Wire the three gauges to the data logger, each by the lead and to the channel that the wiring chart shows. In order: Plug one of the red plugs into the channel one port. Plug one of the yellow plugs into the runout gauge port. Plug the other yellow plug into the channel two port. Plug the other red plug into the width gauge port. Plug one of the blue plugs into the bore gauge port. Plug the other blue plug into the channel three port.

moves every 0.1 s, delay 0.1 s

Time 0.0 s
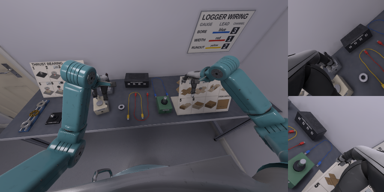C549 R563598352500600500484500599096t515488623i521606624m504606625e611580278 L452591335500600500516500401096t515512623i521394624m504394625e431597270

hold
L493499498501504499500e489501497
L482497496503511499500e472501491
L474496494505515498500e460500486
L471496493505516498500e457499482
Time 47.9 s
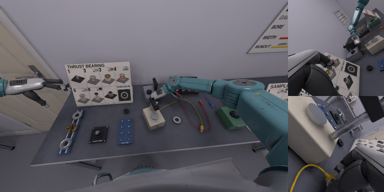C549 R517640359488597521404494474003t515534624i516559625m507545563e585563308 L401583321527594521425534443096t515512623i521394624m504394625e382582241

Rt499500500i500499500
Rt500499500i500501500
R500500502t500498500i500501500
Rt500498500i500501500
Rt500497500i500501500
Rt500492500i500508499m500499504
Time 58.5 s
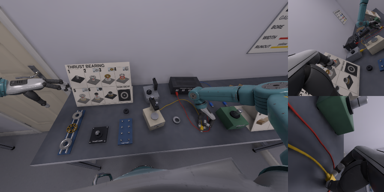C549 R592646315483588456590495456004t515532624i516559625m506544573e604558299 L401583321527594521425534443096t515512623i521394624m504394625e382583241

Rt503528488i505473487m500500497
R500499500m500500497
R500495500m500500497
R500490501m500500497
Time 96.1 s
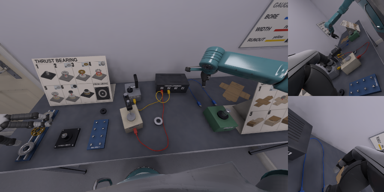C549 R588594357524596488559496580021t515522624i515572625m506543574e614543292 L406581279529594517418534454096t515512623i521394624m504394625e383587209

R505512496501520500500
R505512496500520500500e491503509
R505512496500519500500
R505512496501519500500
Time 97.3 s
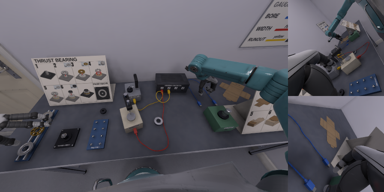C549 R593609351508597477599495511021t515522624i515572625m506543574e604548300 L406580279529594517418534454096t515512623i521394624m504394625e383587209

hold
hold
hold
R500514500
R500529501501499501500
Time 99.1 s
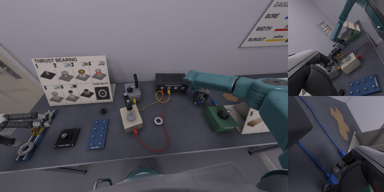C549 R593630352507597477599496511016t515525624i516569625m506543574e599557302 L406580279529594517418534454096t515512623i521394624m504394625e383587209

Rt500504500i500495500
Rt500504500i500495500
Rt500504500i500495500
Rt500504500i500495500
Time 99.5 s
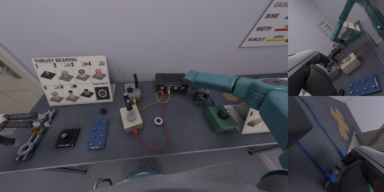C549 R593630352507597477599496511010t515529624i516564626m506543574e599557302 L406580279529594517418534454096t515512623i521394624m504394625e383587209

Rt500504500i500495500
Rt499505500i500494500
Rt500505498i501494498
R500501500t502516494i503484493m500500498
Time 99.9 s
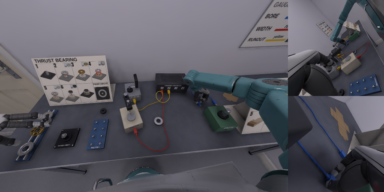C549 R593630352507597477599496511004t515533625i515560626m506544574e599557302 L406580279529594517418534454096t515512623i521394624m504394625e383587209

Rt503526489i505474488m500500497
Rt503529488i505473487
Rm500500497
Rm500500497
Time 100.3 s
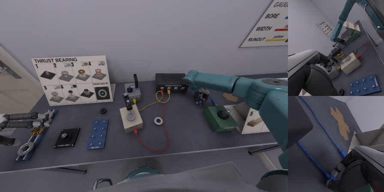C549 R593630352507597477599496511002t515534624i516558625m506544571e599557302 L406580279529594517418534454096t515512623i521394624m504394625e383587209

Rt504528488m500500497
Rm500500497
hold
Rm500500497
R500497500
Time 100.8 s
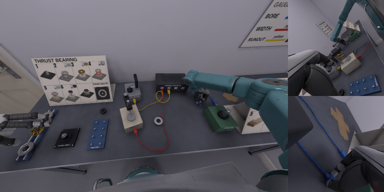C549 R593630352507597477599496511002t515534624i516558625m506544567e599557302 L406580279529594517418534454096t515512623i521394624m504394625e383587209

R499491499m500500497
R498486499
R497483498
R494482497500496500500m500501498
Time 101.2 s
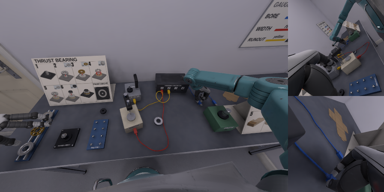C549 R592625351507597477599496512002t515534624i516558625m506544564e601555301 L406580279529594517418534454096t515512623i521394624m504394625e383587209

R492481496499490500500
R489481495499484500500
R488484494499481500500
R488488493500480500500
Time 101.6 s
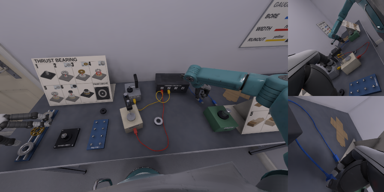C549 R588618349512597478595496531003t515534624i516558625m506545562e605551299 L406580279530594517418534454096t515512623i521394624m504394625e383587209

R488490492500481500500e511491493
R488493491500481500500
R488495491500480500500
R489497490499480500500
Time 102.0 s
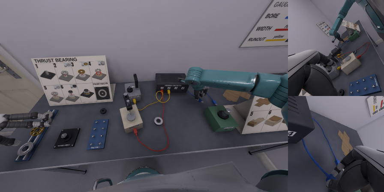C549 R584615346517597483582495557003t515534624i516558625m506545562e610548296 L406580279530594517418534454096t515512623i521394624m504394625e383587209

R490497490499481500500
R491497490500481500500
R492498490500480501500
R493498489500480501500
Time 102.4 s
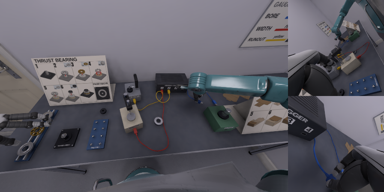C549 R580613342522597488562496578003t515534624i516558625m506545562e614547291 L406580279530594517418534454096t515512623i521394624m504394625e383587209

R495498489500481500500e513494485
R496499488500481500500
R497500487500480500500
R498501486500480501500
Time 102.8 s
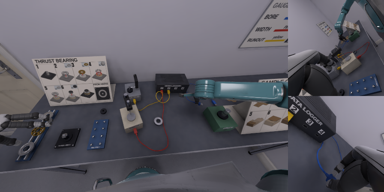C549 R578614338524597494541495591003t515534624i516558625m506545562e618547287 L406581279530594517418534454096t515512623i521394624m504394625e383587210

R498500487500480501500
R498500487499481500500t505528487
R499500487500481500500
R499500487500480500500
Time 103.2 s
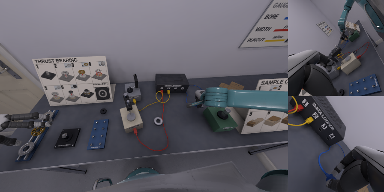C549 R577614333525597501514496599002t516534624i516559625m506545562e624546278 L406581279530594517418534454096t515512623i521394624m504394625e383587209

R500500486500480500500
R500501486500480501500
R500501485500481501500
R501502483500481500500
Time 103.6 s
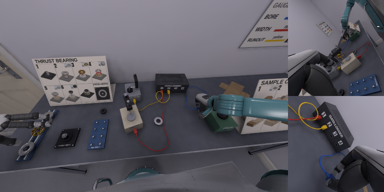C549 R577614327523597508485496599002t517535624i516559625m506545562e630544267 L406581279530594517418534454096t515512623i521394624m504394625e383587209

R503502482500480500500
R504502482500480501500t502527489e508495465
R504502483500480501500
R504502483499480500500
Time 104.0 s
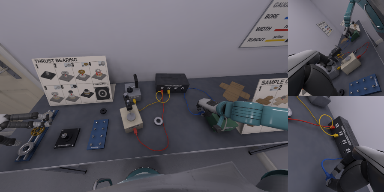C549 R579614319519597515454495589002t517534624i516559625m506545562e634540249 L406580279530594517418534454096t515512623i521394624m504394625e383587209

R503501482499480500500e502493473
R504502482500481500500
R505503482500481501500
R506504482499480500500
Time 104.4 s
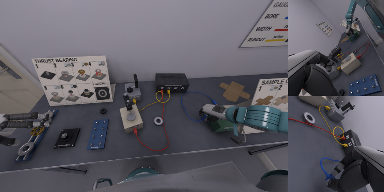C549 R580615312514597519431496572003t517534624i516559625m506545562e635536239 L406580279529594517418534454096t515512623i521394624m504394625e383587210

R507503483500480500500
R507502485500482500500
R507502488500485500500e497477504
R507502490500488500500
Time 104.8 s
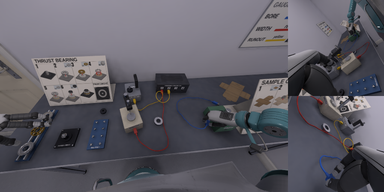C549 R583616305509597522415496553002t517534624i516559625m506545562e634527238 L406580279530594517418534454096t515512623i521394624m504394625e383587210

R507503490500490500500
R509504488500488499500
R509505484500483500500
R510505482500480501500
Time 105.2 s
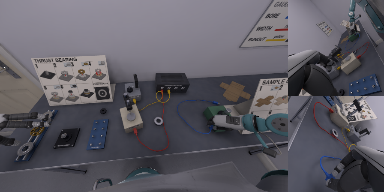C549 R586617301506597523408497540002t517534624i516559625m506545562e633524237 L406580279530594517418534454096t515512623i521394624m504394625e383587209

R513505482500480501500
R516505483500480500500
R518506484500481500500
R521507486499484500500
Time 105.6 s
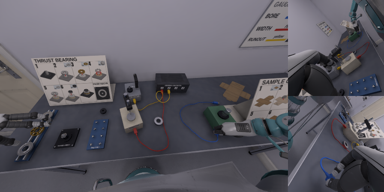C549 R591619294498597524401495512002t517535624i516559625m506545562e633530229 L406580279530594517418534454096t515512623i521394624m504394625e383587209

R524507488499487500500
R526507492500489499500
R527507496500491499500
R527507500499494500500
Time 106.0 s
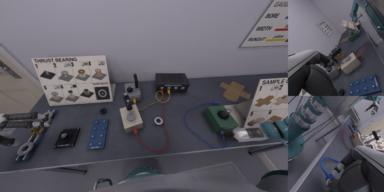C549 R603622290494597523400495493002t517535624i516559625m506545562e634533228 L406580279530594517418534454096t515512623i521394624m504394625e383587210

R526506503t501527488i505473487
R519504503
R509502502500500499500
R502500500
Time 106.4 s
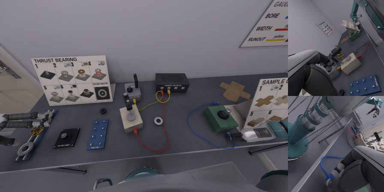C549 R611624290493597522401495490002t516535624i516559625m506545562e634535230 L406580279530594517418534454096t515512623i521394624m504394625e383587209

hold
hold
R499500503500499499500
R499500505500498498500
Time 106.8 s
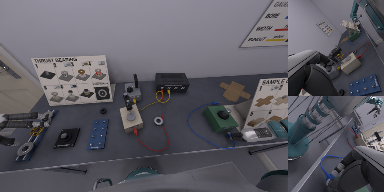C549 R611624291494597522401496490002t516535624i516559625m506545562e634534231 L406580279529594517418534454096t515512623i521394624m504394625e383587210

R498500506500497498500
R498499506500497498500
R499499504500498499500
hold
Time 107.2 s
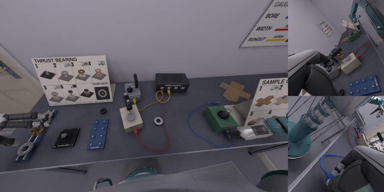C549 R610624293495597522401498486002t516535624i516559625m506545562e634535233 L406580279529594517418534454096t515512623i521394624m504394625e383587209

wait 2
R499501501
R499501502
R499501504
R500500504
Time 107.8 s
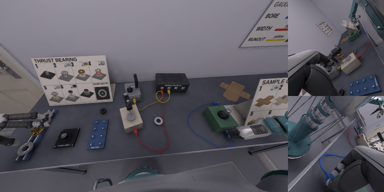C549 R610624294495597522401498486002t516535624i516559625m506545562e634535234 L406580279529594517418534454096t515512623i521394624m504394625e383587209

R500499505
R500499506500499500500
R500500507500498500500
R501500508501497500500
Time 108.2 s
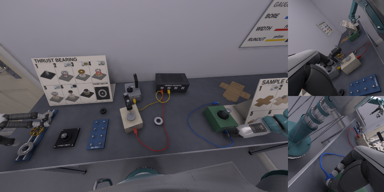C549 R610624295495597522401498485002t517535624i516559625m506545562e635536235 L406580279529594517418534454096t515512623i521394624m504394625e383587210

R501500508501497500500
R501500509501497500500t500527488i506472486
R502500510501497500500
R502500510
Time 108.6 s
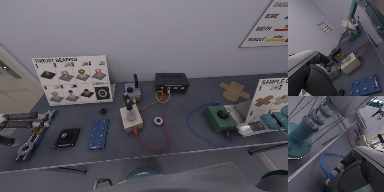C549 R610624297494597521402498480002t518535624i516559625m506545562e635536238 L406580279530594517418534454096t515512623i521394624m504394625e383587210

R501500508501500499500
hold
R501500506
Rt498526488
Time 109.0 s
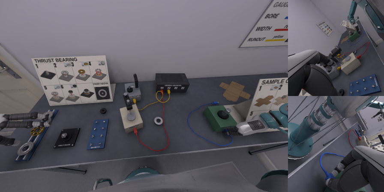C549 R610624297494598521402498479002t517535624i516559625m506545562e635536238 L406580279530594517418534454096t515512623i521394624m504394625e383587210

R501501505501501500500
R500501503501502500500
R499501501501503500500
R499500500501503500500
R499500499501503500500
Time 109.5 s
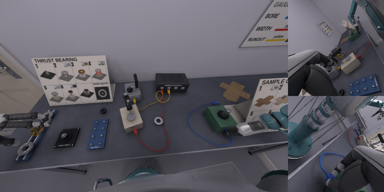C549 R610624297494597522402498482002t516534624i516558625m506545562e635536237 L406580279529594517418534454096t515512623i521394624m504394625e383587210

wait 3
Rt500514495i503485494
Rt501500500i500499500
Rt500499500i500501500
Rt500499500i500502500
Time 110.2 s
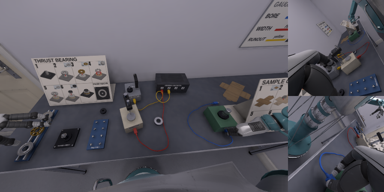C549 R610624296495597523401498484005t516532624i516559625m506545562e635536236 L406580279529594517418534454096t515512623i521394624m504394625e383587210

Rt500499500i500502500
Rt500498500i500502500
Rt499492500i499508500m500499504
Rt499492500
Rt499495500m500499508
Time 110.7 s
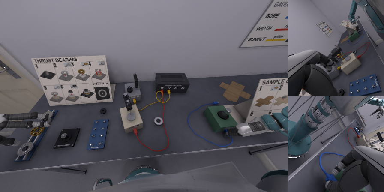C549 R610624296495597523401498484012t515527624i515565625m506544564e635536236 L406580279529594517418534454096t515512623i521394624m504394625e383587209

Rm500500505
Ri500501500m500500503
Rm500500502
Rm500500502
Rm500500502
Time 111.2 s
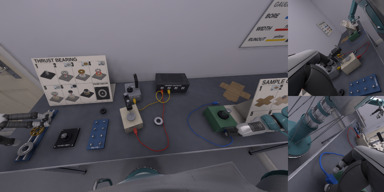C549 R610624296495597523401498484017t515524624i515570625m507544572e635536236 L406580279529594517418534454096t515512623i521394624m504394625e383587209

Rm500500502
Rm500500502
Rm500500502
R500499499
R501491496
R502482494
R501476493
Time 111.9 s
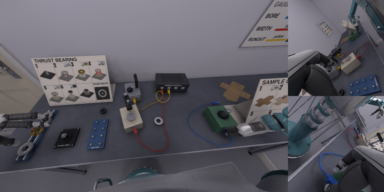C549 R610623296494597523401498484017t515524624i515570625m507543574e635535235 L406580279529594517418534454096t515512623i521394624m504394625e383587209

R499474495500501500500
R495471499500506500500
R492468503501511501500
R490468506501515502500
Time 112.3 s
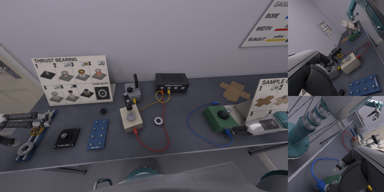C549 R609612294496597523401499487017t515524624i515570625m507543574e633532227 L406580279529594517418534454096t515512623i521394624m504394625e383587209

R489470509501516502500
R490475513502517501500
R492480517503518501500
R494486520503519500500
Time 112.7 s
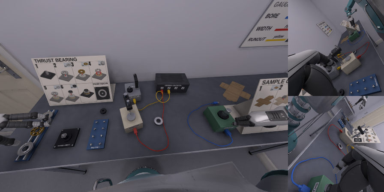C549 R605598299501597526401497513017t515524624i515570625m507543574e631527220 L406580279529594517418534454096t515512623i521394624m504394625e383587209

R496491521502519500500
R497495522502519499500
R498497522502519499500e501493507
R499497522502519499500
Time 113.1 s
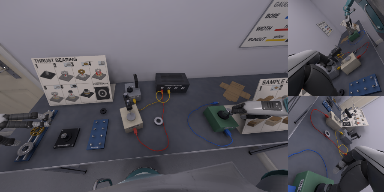C549 R604595306508596527407497537017t515524624i515570625m507543574e631525221 L406580279529594517418534454096t515512623i521394624m504394625e383587209

R499496522503520499500
R498496522503520499500
R497496523502519499500
R498498523502519499500e499483525
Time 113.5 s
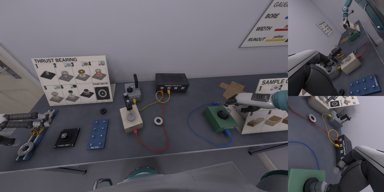C549 R603593316517595527421497561017t515524624i515570625m507543574e631519227 L406580279529594517418534454096t515512623i521394624m504394625e383587210

R499499523502519499500
R504501526502519499500
R510503530502520499500
R515505534502520499500
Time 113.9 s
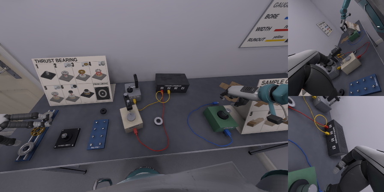C549 R603594325525594523440497580017t515524624i515570625m507543574e632518236 L406581279529594517418534454096t515512623i521394624m504394625e383587210

R517508535501520499500
R518510533501520498500
R518512531501520498500
R518517527501517498500
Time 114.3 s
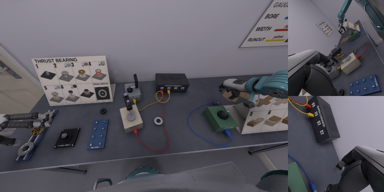C549 R611597341533593515468496595017t515524624i515570625m507543574e634533250 L406580279529594517418534454096t515512623i521394624m504394625e383587209

R517523523501513499500
R518529517500509499500
R517530511500507499500
R511521506
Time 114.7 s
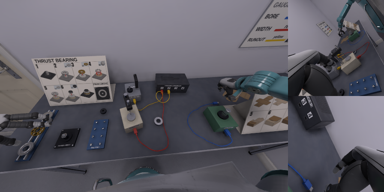C549 R617606349536593510484496599017t515524624i515570625m507543574e633539257 L406580279529594517418534454096t515512623i521394624m504394625e383587209

R505509502
hold
hold
R500513499500501500500
